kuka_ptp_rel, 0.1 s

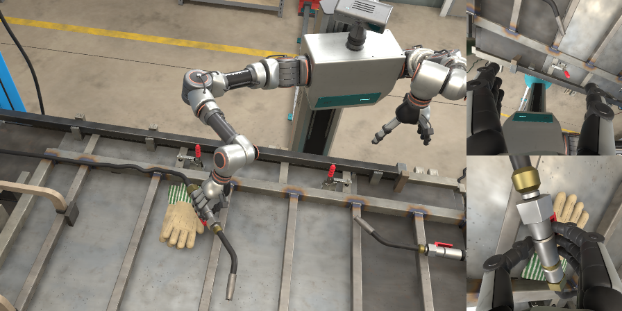R joints 124 73 -122 102 79 -88 107, 564 -619 98, 16 -31 -94, 14 -93 33, 29, tips 0 -23 144, 23 18 146, 0 23 147, -23 26 147. L joints 129 -9 -106 26 -52 115 -52, 563 -40 385, 0 0 -100, 0 -100 0, 126, tips 0 76 145, 23 -74 147, 0 -74 147, -23 -74 147. Torso joints 590. Base. Camera 1381 -700 1385, -62 12 -77, 15 99 4

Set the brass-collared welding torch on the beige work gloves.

R: PTP_REL {A1 -0.40, A2 -0.48, A3 -0.10, A4 -0.92, A5 -0.34, A6 -0.40, A7 1.16}
R: GRIP(13.3)
L: PTP_REL {A1 0.02, A2 0.13, A3 0.03, A4 0.20, A5 0.01, A6 -0.06, A7 0.07}
